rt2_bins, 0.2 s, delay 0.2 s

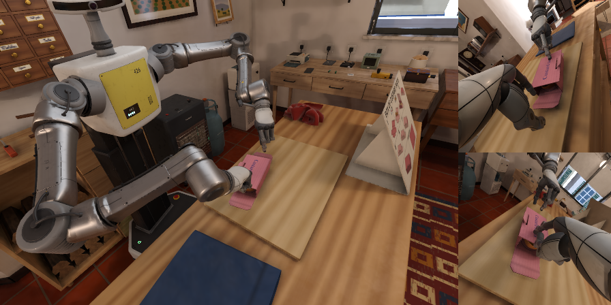R 614 -138 54, 3 17 -99, 17 97 17, 0, tips 27 85 102, 31 118 132, 5 44 70, -11 41 63. L 613 115 70, 12 -21 -97, -47 85 -24, 34, tips 13 -14 134, 16 -81 136, 7 -47 81, -11 -44 71. Base. Camera 824 -561 581, -38 70 -61, 90 42 -8

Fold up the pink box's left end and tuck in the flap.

0 128 128 128 128 128 128 255 128 128 128 128 128 128 128 128 128 128 128 128 128 126 125 124 127 156 181 129 130 128 127 122 128 128 128 128 128 128 128 128 128 128
